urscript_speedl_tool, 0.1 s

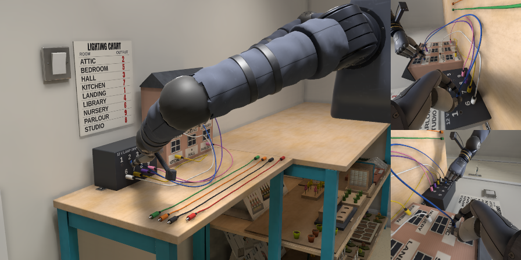R -48 216 1362, -68 58 45, -55 0 -83, 0, tips 15 36 124, 18 57 126, 6 44 64, -10 41 57, -21 41 52. L -173 344 1169, -65 57 50, -54 10 -83, 0, tips 15 -37 124, 16 -58 125, 6 -45 64, -10 -42 57, -21 -41 51. Base. Camera 1199, 0 21 98, 100 1 0

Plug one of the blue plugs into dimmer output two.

speedl(in_tool([-0.003, 0.001, 0.001, 0.00, 0.00, 0.00]), a=5) # right
rq_move(255) # right
set_thumb([0.000, 0.000, 0.000]) # right
set_index([0.000, 0.000, 0.000]) # right
set_middle([0.000, 0.000, 0.000]) # right
set_ring([-0.004, 0.011, -0.009]) # right
set_little([0.000, 0.000, 0.000]) # right
speedl(in_tool([-0.005, 0.000, -0.002, 0.00, 0.00, 0.00]), a=5) # left
rq_move(254) # left
set_thumb([0.000, 0.000, 0.000]) # left
set_index([0.000, 0.000, 0.000]) # left
set_middle([0.000, 0.000, 0.000]) # left
set_ring([0.001, -0.011, -0.009]) # left
set_little([0.000, 0.000, 0.000]) # left
set_base([0.000, 0.000, 0.00])
